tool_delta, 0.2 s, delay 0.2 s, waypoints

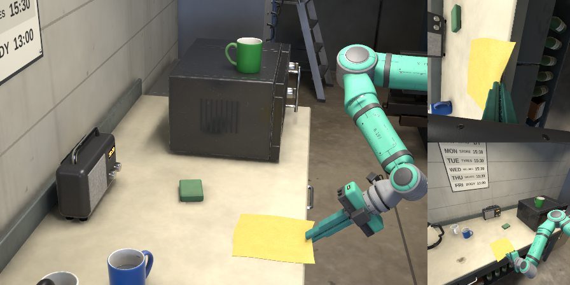R 260 835 1264, -76 64 12, 63 77 -10, 2. Camera 852, 1 42 91, 100 -2 0

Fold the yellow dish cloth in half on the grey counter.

R501498501488500500498
